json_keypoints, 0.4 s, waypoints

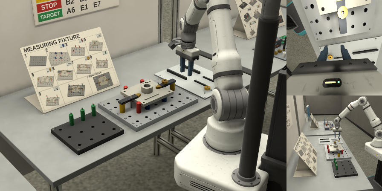R 425 -364 122, 0 1 -100, 94 -35 0, 42. Camera -390 1185 949, 49 -72 -48, -83 -56 0
{"arm": {"points": [425.2, -365.6, 241.7, 396.2, -353.3, 121.8, 454.2, -375.0, 121.6]}}

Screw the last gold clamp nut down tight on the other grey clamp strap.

{"arm": {"points": [383.7, -418.8, 219.7, 355.7, -431.5, 99.6, 411.1, -403.8, 99.7]}}
